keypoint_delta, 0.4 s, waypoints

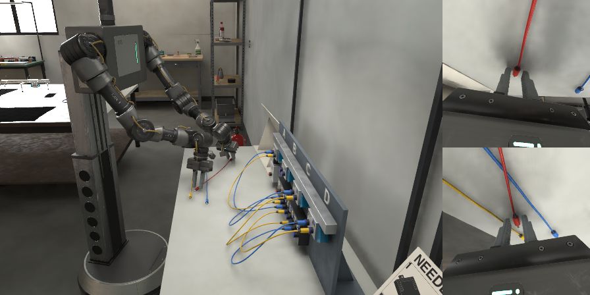R -109 710 1337, -12 96 -26, 91 0 -42, 24. L 51 710 1664, 24 86 45, -88 0 47, 24. Base. Camera 731, 0 37 93, 100 0 0

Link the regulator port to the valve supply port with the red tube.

R499506499502500500502500500 L500506500500500500500500500 B500500500
